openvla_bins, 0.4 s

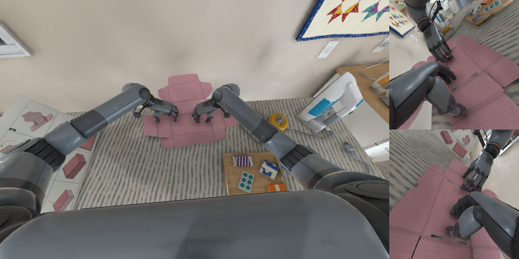R 43 -49 762, 1 51 86, -100 -7 6, 30, tips 17 23 124, 26 69 124, 6 70 124, -15 70 121. L -146 -54 750, -1 51 86, -98 15 -10, 71, tips 17 -2 124, 27 -90 125, 6 -90 125, -17 -91 121. Base. Head -5 59. Camera 1552, 0 -52 -86

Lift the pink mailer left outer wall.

128 128 128 128 128 128 77 128 128 128 128 128 128 128 128 128 128 128 128 129 138 144 128 128 128 187 128 128 127 128 127 127 128 128 128 128 128 128 128 128 128 128 128
